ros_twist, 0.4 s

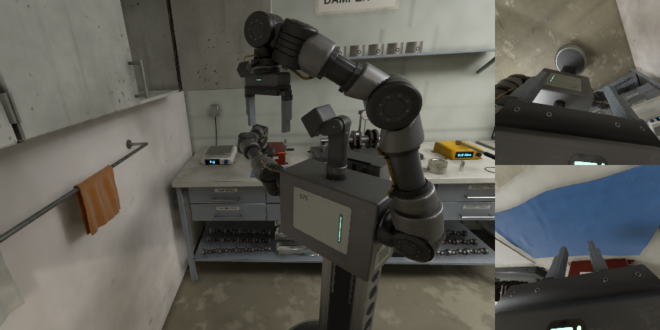R -396 -758 974, -44 -4 -90, 56 -79 -24, 38. L 315 -41 1469, 0 0 -100, 0 -100 0, 110. Camera 764 424 1611, -59 -73 -36, -76 64 -6

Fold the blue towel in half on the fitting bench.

right_twist: {linear: {x: 0.122, y: -0.212, z: -0.050}, angular: {x: -0.23, y: -0.22, z: 0.19}}
right_gripper: {position: 0.047}
left_twist: {linear: {x: 0.000, y: 0.000, z: 0.000}, angular: {x: 0.00, y: 0.00, z: 0.00}}
left_gripper: {position: 0.110}
